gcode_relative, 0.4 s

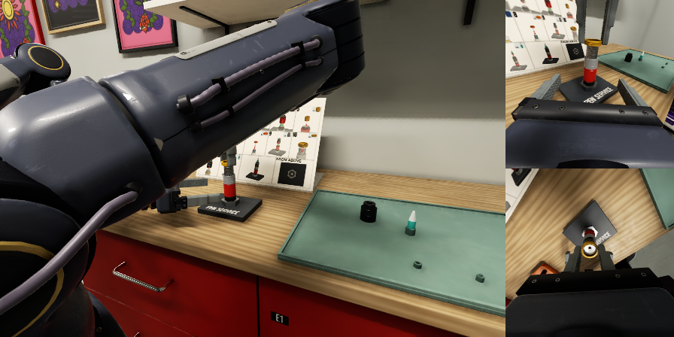R 541 -98 134, 0 0 -100, -60 -80 0, 32. L 502 -61 64, 73 -68 -9, -68 -73 0, 110. Base. Camera 16 -403 288, 87 40 -29, 41 -91 -3

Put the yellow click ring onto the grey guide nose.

T1 G91 G1 X0.1 Y-0.1 Z-1.9 A0.0 B0.0 C0.0 S27.1
